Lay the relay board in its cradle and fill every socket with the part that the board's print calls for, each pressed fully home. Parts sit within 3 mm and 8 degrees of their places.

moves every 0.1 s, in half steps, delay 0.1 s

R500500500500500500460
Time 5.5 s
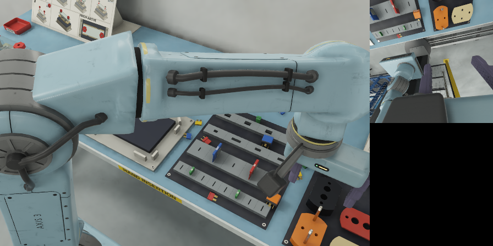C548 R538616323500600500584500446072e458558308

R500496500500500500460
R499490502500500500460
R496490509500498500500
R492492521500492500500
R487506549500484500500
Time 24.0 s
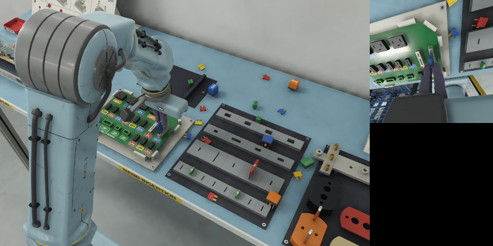C548 R477663400501600500584499445005e462562336

hold
R500508497
R500502497500500503514
R500502497500500500506
R500502500500500500500
R500500500
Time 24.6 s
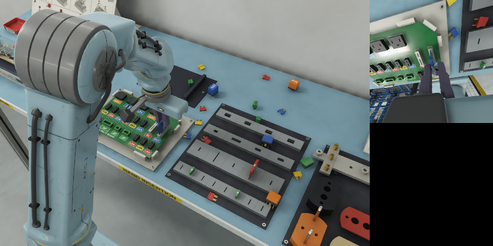C548 R477663400500600500584500445012e462562336

R500498500
R497492500
R496488502
R500482500
R510478497500500500503
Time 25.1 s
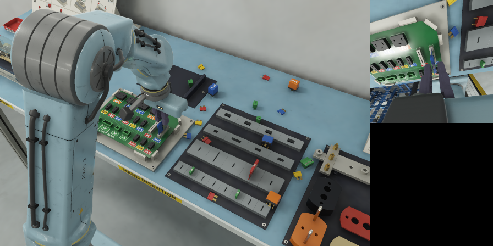C548 R477660400500600500584500445012e461562335

R529484484
R550494472502500501500
R574500455502500504500e524500473
R595498443
R607498434500500503500
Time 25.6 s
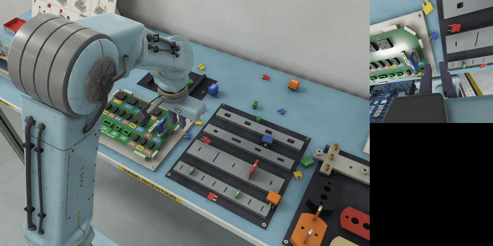C548 R493658390499600501584502445015e464561329

R608498432502500504500
R610500434502500504500
R606498438
R597498441500500503500
R585498443502500504500
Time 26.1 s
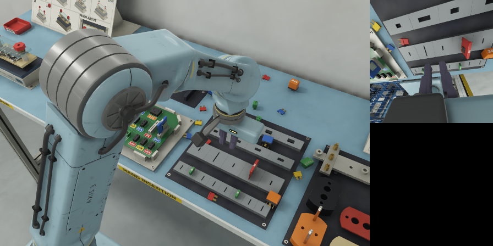C548 R521658373495600503584506446015e475564323

R563500457
R538502475
R520504490
R508506496
R501504498
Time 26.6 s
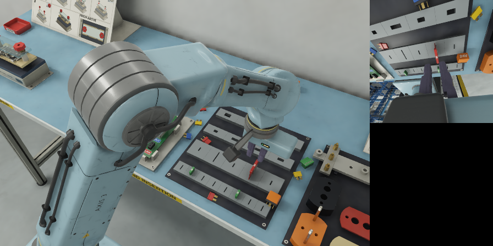C548 R532658367494600503584507446015e480566321

hold
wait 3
R500502500
R501508498
R501516498
R501524498
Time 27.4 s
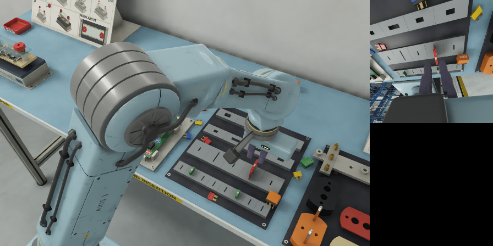C548 R532660366494600503584507445015e481566321

R500530500
R499532502
R498528503e516508499
R497520500
R502512497
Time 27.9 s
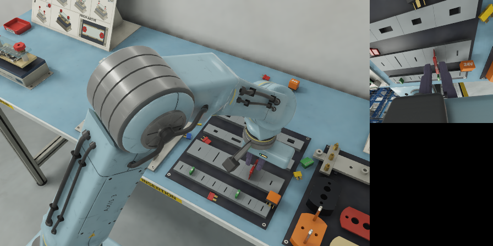C548 R531668366494600503584507446015e485568321

R508508496
R508504496
hold
hold
R500498500500500500485
hold
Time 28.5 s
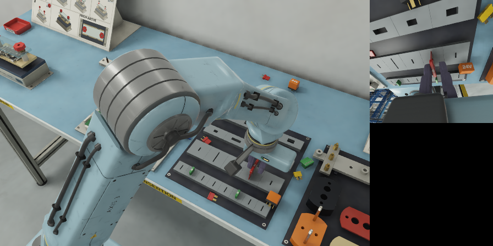C548 R532668366494600503584507446015e486569321

R500500500
hold
hold
hold
hold
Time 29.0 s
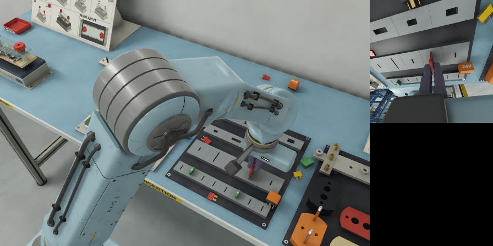C548 R533668366494600503584507446005e486569321

hold
R498492499
R498478499
R496448499
R490420500
R473404513
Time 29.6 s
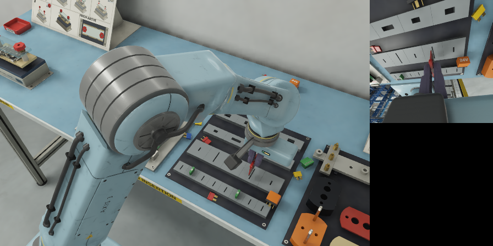C548 R531658365494600503584507446005e479565319

R453404528500500500500
R423428548498500499500
R401462562498500499500
R389488568498500499500
R388500567498500496500
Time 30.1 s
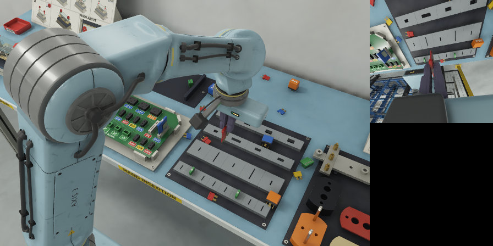C548 R510642378496600503584505445005e462559321

R385502570
R383502576498498499500
R390510574498500499500
R402522567498500499500
R417540554e514510535
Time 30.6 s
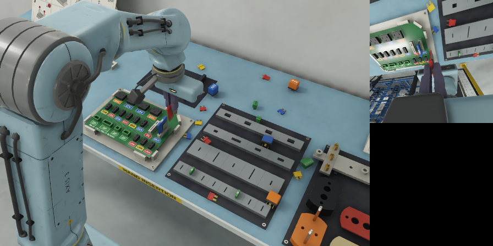C548 R480645397499600500584501445005e456559327

R439556537500500500500
R464564523
R483558513
R498536503501500498500
R502518501
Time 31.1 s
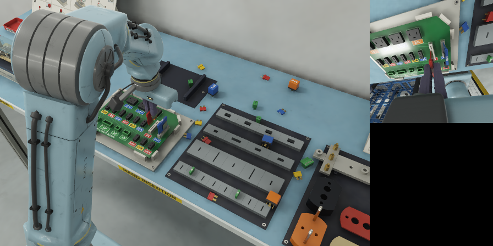C548 R471659403499600500584501445005e461562336

hold
hold
hold
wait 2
R500502500
R500506500
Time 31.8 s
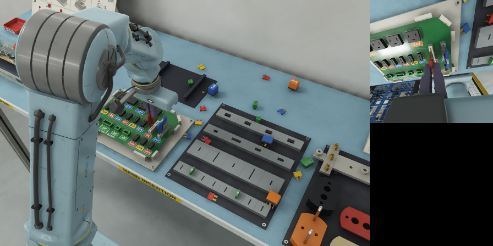C548 R471660403499600501584501445005e462563336

R500508500
R500508500
R500508500
R500506500
R500504500
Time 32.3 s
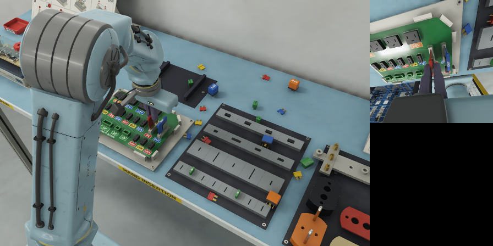C548 R471662403499600501584501446005e462563337

R502504501
R502506501
R503506500
R501506498
R498508499
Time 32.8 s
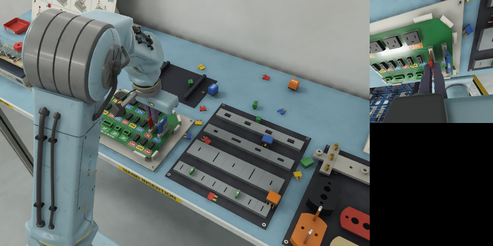C548 R471662404499600501584501446005e463563338

R498508499
R500510500
R500512500
R500514500
R500514500
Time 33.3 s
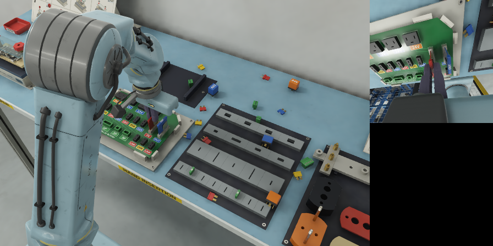C548 R471664404500600501584501446005e463564338

R500512500
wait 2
R500506500
R498502499499500502514
R498500499500500500505
R500500500500500500500
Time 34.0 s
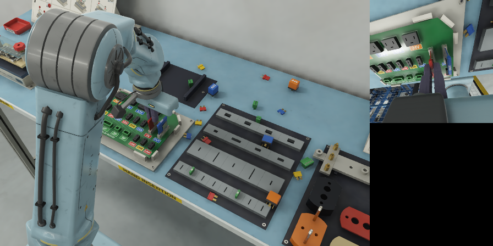C548 R471664403499600500584501445011e463564338

R500500500
R500500500
R497490500
R499478502
R509456501499500502500
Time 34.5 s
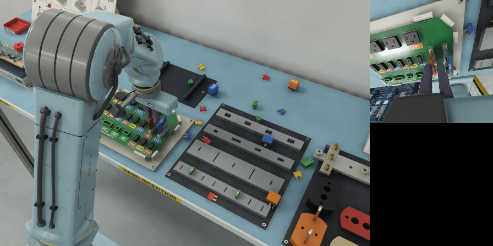C548 R471661404499600500584501445011e462563337

R525442496494500505526
R557448492483500510500
R587470492474498516500
R611494486468498521500
R614510481466500523500e598556546
